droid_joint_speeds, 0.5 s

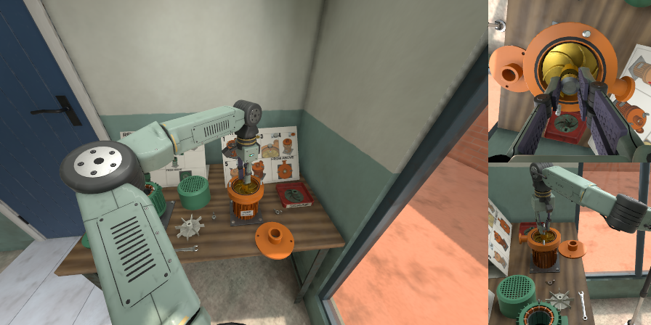R joints -38 115 86 94 65 92 -161, 724 -112 205, 0 1 -100, 97 23 0, 22. Torso joints 611. Base. Camera 243 -16 600, 82 -15 -56, -18 -98 0

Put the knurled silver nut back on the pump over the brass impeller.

[0.00, -0.02, 0.02, 0.02, 0.02, -0.02, -0.01, 1.00, 0.000, 0.000, 0.000, 0.000]
